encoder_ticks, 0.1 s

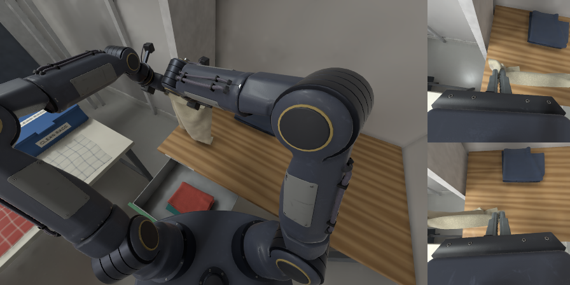R joints -52 39 -10 81 -45 67 85, 517 30 1176, 52 -25 -81, -44 -90 0, 4. L joints 23 25 39 86 -31 46 -7, 599 196 1176, 52 -25 -82, -44 -90 0, 4. Torso joints 589. Base. Head 0 55. Camera 45 2 1592, 57 0 -82, 0 -100 0
1457,2493,1933,2971,1531,2808,3018,4,2315,2335,2486,3024,1690,2571,1967,4,589,0,0,2048,2048,2673

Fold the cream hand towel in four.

1433,2453,1923,2973,1506,2837,3003,6,2310,2296,2502,3024,1713,2569,1977,0,589,0,0,2048,2048,2674
